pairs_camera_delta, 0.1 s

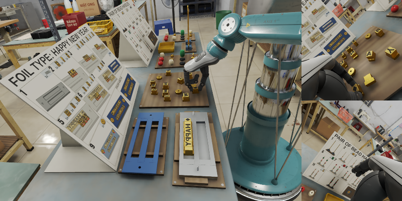R 85 -501 813, 13 82 56, -92 -12 38, 96, tips 15 -12 123, 21 106 124, 4 106 125. L 158 -46 666, 13 82 57, 99 -5 -15, 5, tips 15 -32 125, 15 -60 126, 6 -44 69. Base. Camera 379, -13 -82 -56

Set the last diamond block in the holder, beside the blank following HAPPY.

L: position x=+0 y=+0 z=+0 grip=-5 thumb thumb_x=+1 thumb_y=-8 thumb_z=-2 index index_x=+1 index_y=+7 index_z=-2 middle middle_x=+0 middle_y=+0 middle_z=-3 | base forward=+0 left=+0 turn_left=+0.0
